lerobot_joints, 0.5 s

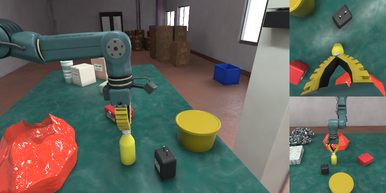R joints 4 -30 51 71 0 -91 9, 303 -84 133, 2 -1 -100, -22 -98 0, 0. Torso joints 452. Camera 290 -516 426, 15 90 -42, 98 -18 -3
{"j1.pos": 4.1, "j2.pos": -30.0, "j3.pos": 50.8, "j4.pos": 71.3, "j5.pos": -0.3, "j6.pos": -90.7, "j7.pos": 8.6, "grip.pos": 0, "t1.pos": 451.6}

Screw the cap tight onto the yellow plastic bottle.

{"j1.pos": 4.2, "j2.pos": -30.3, "j3.pos": 51.2, "j4.pos": 71.7, "j5.pos": -0.3, "j6.pos": -91.8, "j7.pos": 8.6, "grip.pos": 0, "t1.pos": 451.5}
